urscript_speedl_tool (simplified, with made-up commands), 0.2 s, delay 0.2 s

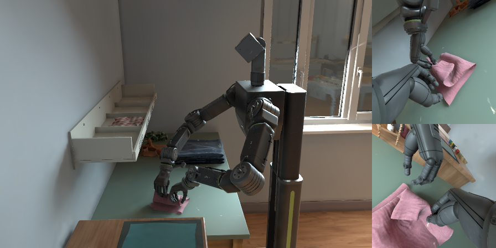R -122 815 1403, 0 100 0, -37 0 -93, 0, tips 12 29 106, 17 43 106, 2 41 107, -11 39 102, -24 40 92. L -49 803 1336, -6 100 4, 83 7 -56, 16, tips 13 -25 104, 18 -53 105, 3 -54 105, -10 -54 102, -23 -56 92. Base. Camera 867, -1 31 95, 100 2 0

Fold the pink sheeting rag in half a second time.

right: speedl(in_tool([0.003, -0.055, -0.032, -0.03, 0.02, -0.09]), a=5)
right: rq_move(255)
right: set_thumb([0.000, 0.000, 0.000])
right: set_index([0.000, 0.000, 0.000])
right: set_middle([0.000, 0.000, 0.000])
right: set_ring([0.000, 0.000, 0.000])
right: set_little([0.000, 0.000, 0.000])
left: speedl(in_tool([0.000, 0.000, 0.000, 0.00, 0.00, 0.00]), a=5)
left: rq_move(202)
left: set_thumb([0.000, 0.000, 0.000])
left: set_index([0.000, 0.000, 0.000])
left: set_middle([0.000, 0.000, 0.000])
left: set_ring([0.000, 0.000, 0.000])
left: set_little([0.000, 0.000, 0.000])
set_base([0.000, 0.000, 0.00])
